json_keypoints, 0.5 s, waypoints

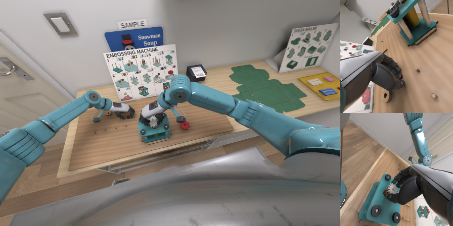R 360 -3 167, 0 2 -100, 21 98 2, 30, tips 15 24 124, 24 68 125, 6 69 125. L 515 150 24, 0 0 -100, -12 99 0, 27, tips 15 -26 124, 24 -68 126, 6 -68 125. Base. Camera 112 -17 622, 52 -13 -85, -24 -97 0
{"right": {"points": [360.1, -4.7, 287.0, 354.8, -26.8, 166.5, 365.4, 21.7, 167.4], "thumb": [15.3, 24.0, 124.2], "index": [24.4, 68.4, 125.1], "middle": [5.7, 68.9, 124.9]}, "left": {"points": [514.5, 149.6, 144.0, 512.1, 173.1, 24.0, 517.5, 126.3, 24.0], "thumb": [15.2, -25.7, 124.4], "index": [23.5, -67.9, 125.5], "middle": [6.2, -67.9, 125.3]}, "base": [0.0, 0.0, 0.000]}

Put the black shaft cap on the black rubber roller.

{"right": {"points": [360.4, -4.9, 274.3, 358.1, -20.3, 154.0, 362.3, 14.6, 154.6], "thumb": [16.4, 37.7, 121.1], "index": [22.9, 61.8, 123.3], "middle": [6.4, 62.7, 123.1]}, "left": {"points": [514.6, 149.6, 143.9, 512.1, 173.4, 24.0, 517.5, 126.2, 23.9], "thumb": [15.3, -25.5, 124.4], "index": [23.9, -68.2, 125.7], "middle": [6.1, -67.9, 125.5]}}
